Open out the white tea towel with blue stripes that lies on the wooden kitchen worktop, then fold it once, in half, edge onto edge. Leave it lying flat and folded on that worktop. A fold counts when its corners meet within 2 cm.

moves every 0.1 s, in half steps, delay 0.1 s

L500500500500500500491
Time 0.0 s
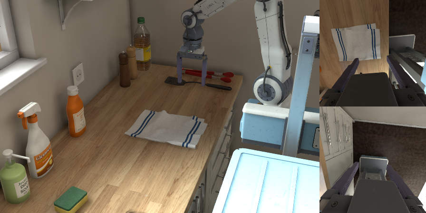C530 R651688627500600500594500466080e669586567 L529679608500600500594500466080e580578571

L507512508500498500500
L518532520500492500477
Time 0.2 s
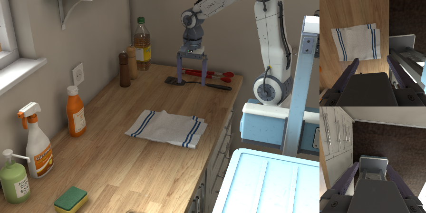C530 R651688627500600500594500466080e669586567 L529679608500600500594500466071e580578571

L528560530500476500500
L533582539500452500487
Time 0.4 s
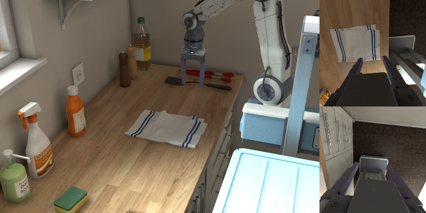C530 R651688627500600500594500466080e669586567 L532684611500600500596500471057e579578573

L533594539500434500500
L532596537500422500488
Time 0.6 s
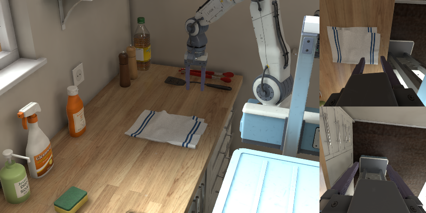C530 R651688627500600500594500466080e669586567 L535692614500600500599500489044e575580578

L530596533500418500500
L529594532501416502492
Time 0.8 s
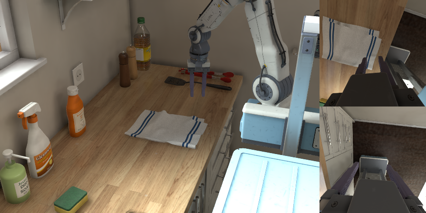C530 R651688627500600500594500466080e669586567 L537701617500600499599500514032e572582583

L529596532503418501500
L528600533503420501500
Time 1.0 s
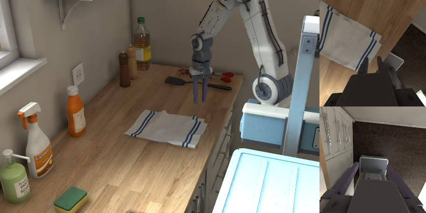C530 R651688627500600500594500466080e669586567 L540709620500600500592501538024e568585589

L527594531502434499500
L524582526500454500500
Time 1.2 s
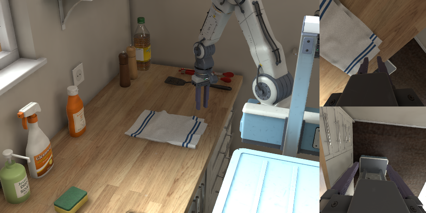C530 R651688627500600500594500466080e669586567 L542718623500600500582500558024e564589596

L518556520500474500500
hold
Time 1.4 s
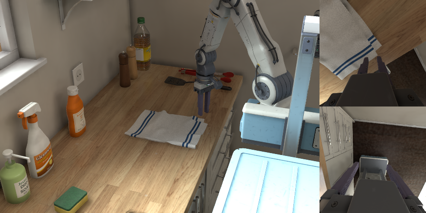C530 R651688627500600500594500466080e669586567 L544724625500600499576500565024e562593602

hold
hold
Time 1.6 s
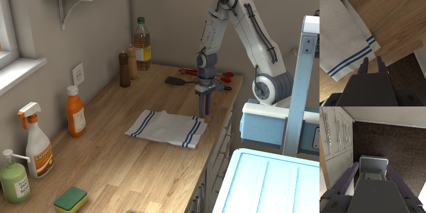C530 R651688627500600500594500466080e669586567 L544725626500600500575500567024e562594603

L502504499
L509526492496500505500
L518548487493500508500
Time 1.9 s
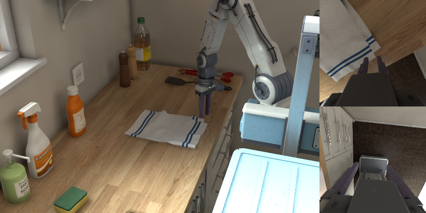C530 R651688627500600500594500466080e669586567 L545726625500600500575500567024e562595604

L517554490
L510544497497500504500
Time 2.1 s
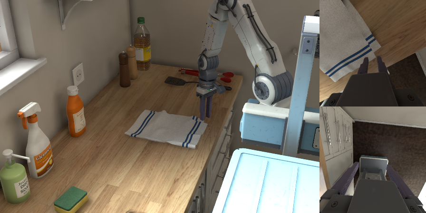C530 R651688627500600500594500466080e669586567 L546730624497600497574504567024e561598608

L503526498
L500514500500500500493
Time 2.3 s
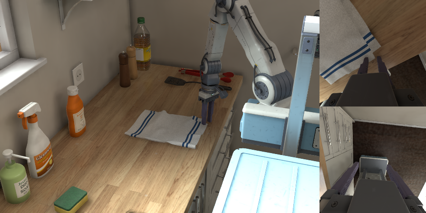C530 R651688627500600500594500466080e669586567 L547734624496600496574505567024e560600610

L499504498
L495506496500500500494
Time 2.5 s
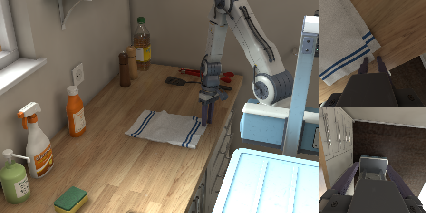C530 R651688627500600500594500466080e669586567 L547734624496600497574505567017e560600610

L495506496
L494506494500500500495
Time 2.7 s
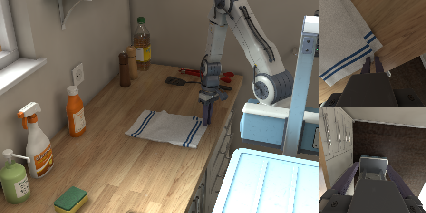C530 R651688627500600500594500466080e669586567 L547734624496600497574505567012e560600610

L493506492
L493506492499500498495
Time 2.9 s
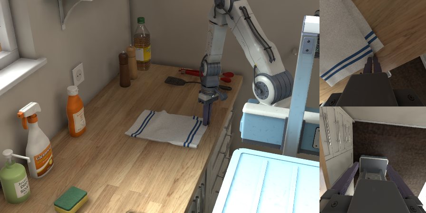C530 R651688627500600500594500466080e669586567 L546734623495600497574505567004e560600610

L493506492
L493504492
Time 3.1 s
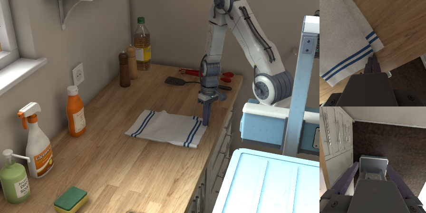C530 R651688627500600500594500466080e669586567 L546734623496600497574505567002e559600609

L495496491
L497482490
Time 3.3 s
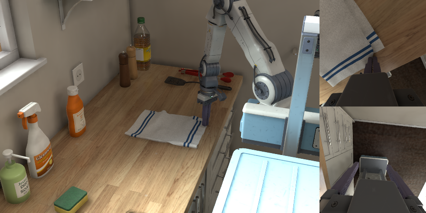C530 R651688627500600500594500466080e669586567 L545734622496600497575505567002e559600609

L495460487
L495446482
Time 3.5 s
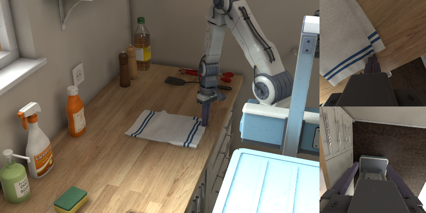C530 R651688627500600500594500466080e669586567 L545733622496600496574505567002e560598606

L495456487
L498478492
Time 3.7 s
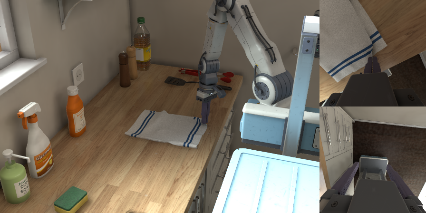C530 R651688627500600500594500466080e669586567 L544728620496600497574505567002e562594603

hold
hold
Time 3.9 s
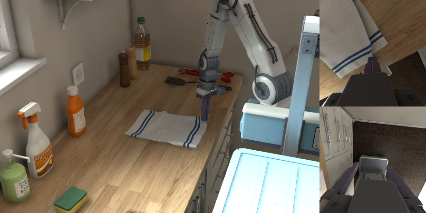C530 R651688627500600500594500466080e669586567 L544726620496600496574505567002e562594602

hold
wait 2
L496476484
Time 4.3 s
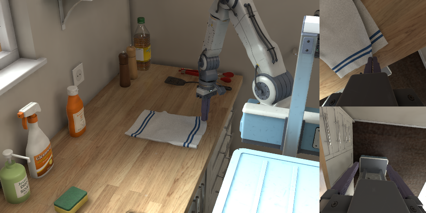C530 R651688627500600500594500466080e669586567 L544726619496600496574505567002e562594602

L489450467
L481424442500498500500
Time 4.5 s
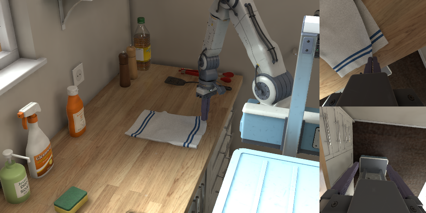C530 R651688627500600500594500466080e669586567 L543723617496600496574505567002e563591598

L474414425498494501500
L469418405495484503500
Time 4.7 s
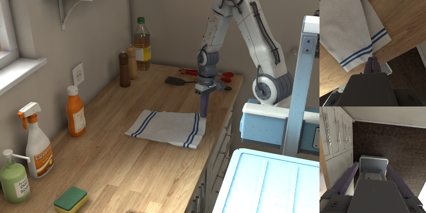C530 R651688627500600500594500466080e669586567 L541715611496600497574505567002e566586590

L464426392491474505500
L461442382488466507500
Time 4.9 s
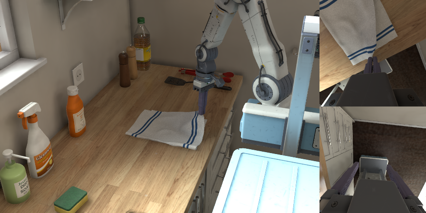C530 R651688627500600500594500466080e669586567 L538708602495600495569507572002e570582581

L458454377485460506500
L457470370485456506500
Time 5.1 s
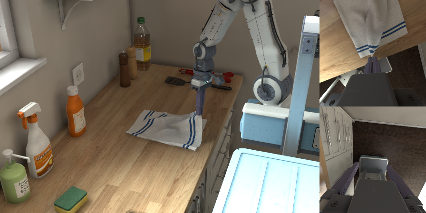C530 R651688627500600500594500466080e669586567 L534704592494599491560511579002e572580575

L456486369483454507500
L455504367483452507500
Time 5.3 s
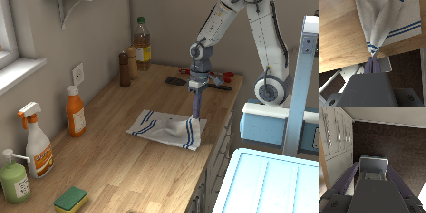C530 R651688627500600500594500466080e669586567 L530702580494599486549515586002e572579571

L456518369483450510500
L455536371483450510500
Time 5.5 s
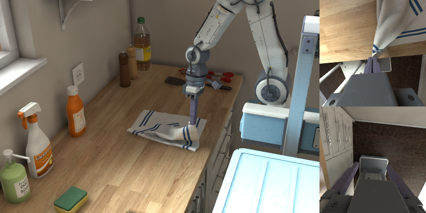C530 R651688627500600500594500466080e669586567 L526703569495598481535520592002e569580569

L456552378483450510500
L460570387483452507500
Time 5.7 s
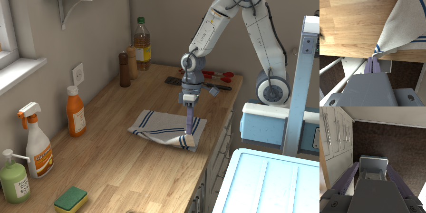C530 R651688627500600500594500466080e669586567 L523707558496597475520525595002e562582567

L463584397484454509500
L469594412486460508500
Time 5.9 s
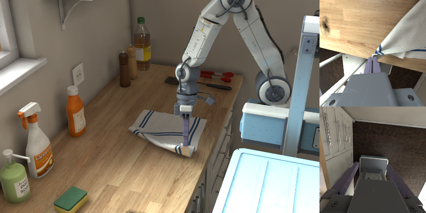C530 R651688627500600500594500466080e669586567 L519714548498595470506530595002e552587565

L474600430488466507500
L482590452491474505500
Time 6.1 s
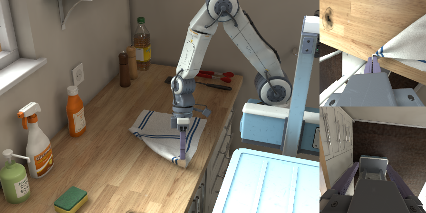C530 R651688627500600500594500466080e669586567 L517723541500594467495533594002e542594562

L488572470494482506500
L493544488497490504500
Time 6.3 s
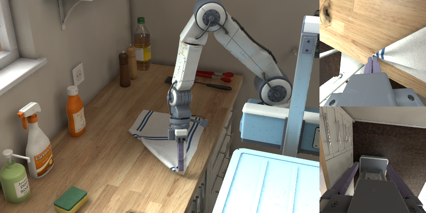C530 R651688627500600500594500466080e669586567 L516730538501594465489535593002e535599561

L497522495
hold
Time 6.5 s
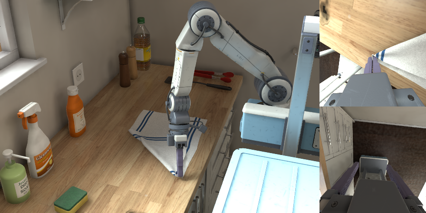C530 R651688627500600500594500466080e669586567 L515732538501593464487535593002e533602561

hold
hold
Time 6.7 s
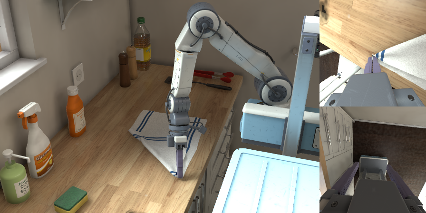C530 R651688627500600500594500466080e669586567 L515732537501593464487535593002e533602561

hold
L501494502500500500517
L500486504
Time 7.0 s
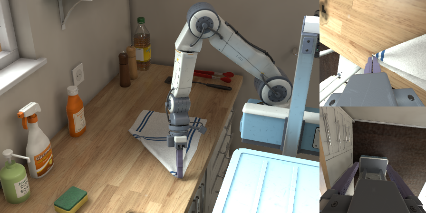C530 R651688627500600500594500466080e669586567 L515732537501593464487535593002e533602561

L501468513
L501450527500504500500
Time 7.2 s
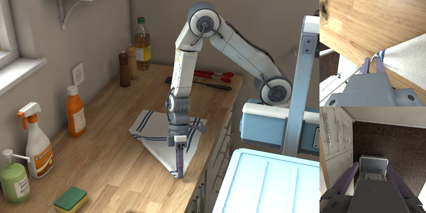C530 R651688627500600500594500466080e669586567 L515731538500593464487535593019e535600561

L505440557504520495500
L509440585509540492500
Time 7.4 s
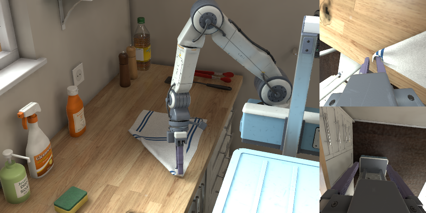C530 R651688627500600500594500466080e669586567 L515726541500593464488535593019e539596564

L511452609514560488500
L513466617515572487503
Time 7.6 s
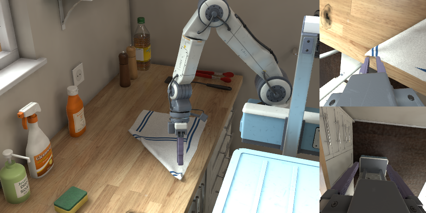C530 R651688627500600500594500466080e669586567 L516721549498594467502533594019e545591568

L512480619517578486500
L514490618519580485500
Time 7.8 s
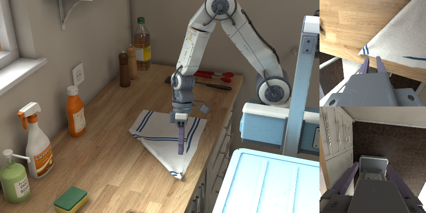C530 R651688627500600500594500466080e669586567 L517718559495596472524528593022e550589572

L515498616519580485500
L512504615519580485500
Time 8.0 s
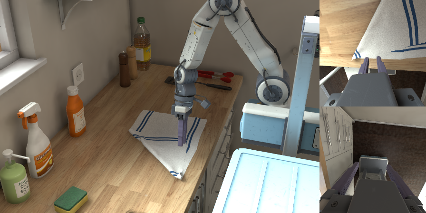C530 R651688627500600500594500466080e669586567 L519717569494598479547522586022e552588575

L513512617519580485500
L513518621519580485503
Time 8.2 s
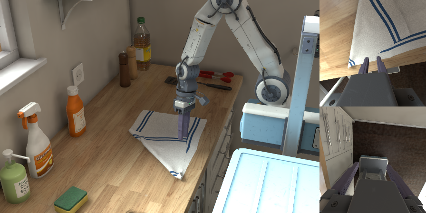C530 R651688627500600500594500466080e669586567 L520717579494599486567515573022e553588578

L514526623520574486500
L512532619518566487500
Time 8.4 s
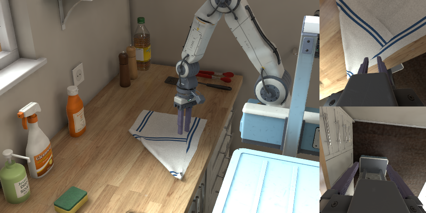C530 R651688627500600500594500466080e669586567 L521719590496600492583508555025e552590582

L510536600513546490500
L509536577508528493500
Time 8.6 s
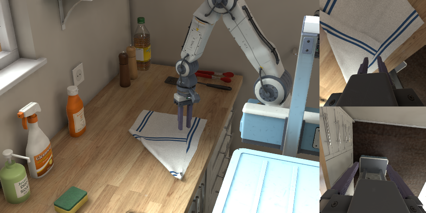C530 R651688627500600500594500466080e669586567 L523722600498600498592502539025e551592587

L505526545503512498500
hold
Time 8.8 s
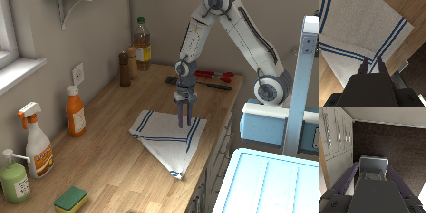C530 R651688627500600500594500466080e669586567 L523725607500600499595500532025e549595591

hold
hold
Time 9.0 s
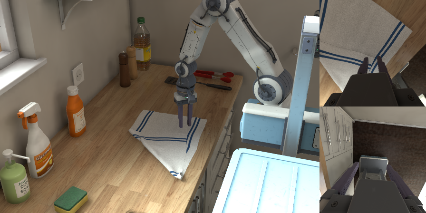C530 R651688627500600500594500466080e669586567 L524726608500600500595500531025e549595591

L503522489500502500500
L504540479500504500500
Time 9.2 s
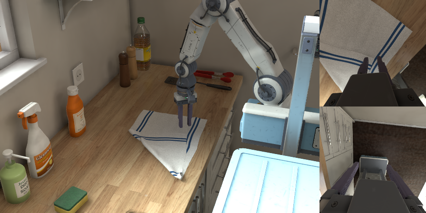C530 R651688627500600500594500466080e669586567 L524726608500600500595500531025e548596591

L505548481
L503540489
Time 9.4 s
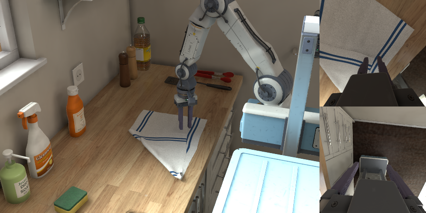C530 R651688627500600500594500466080e669586567 L524730606500600500596500530025e545598592

L503526496
L499514498500500500493
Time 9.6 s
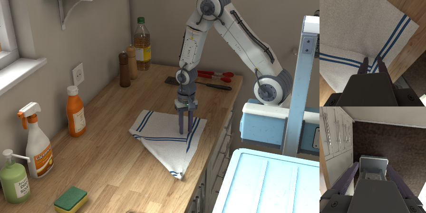C530 R651688627500600500594500466080e669586567 L524734605500600500596500529025e543600593

L497506499
L496504497500500500492
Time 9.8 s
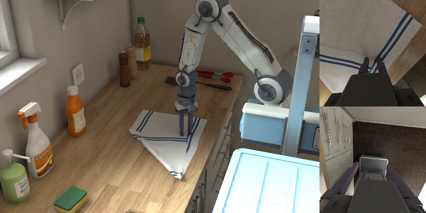C530 R651688627500600500594500466080e669586567 L524734605500600500596500529017e543601593

L494504497
L494504497500500500497
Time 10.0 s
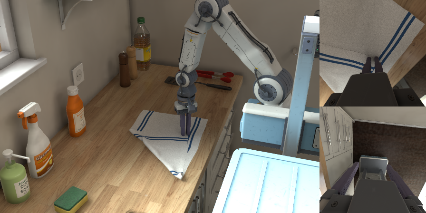C530 R651688627500600500594500466080e669586567 L524734605499600500596501529009e543601593

L492504498
L492504498500500500495
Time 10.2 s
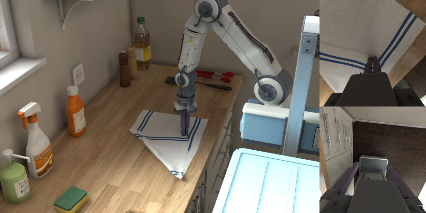C530 R651688627500600500594500466080e669586567 L523734605499600500596501529003e543601593

L492504498
L492502498
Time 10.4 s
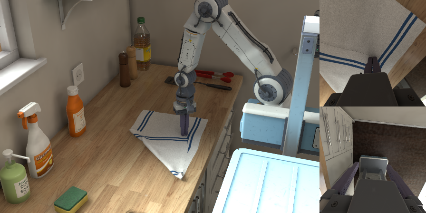C530 R651688627500600500594500466080e669586567 L522734605499600500596501529002e542601593

L494492497
L493480495
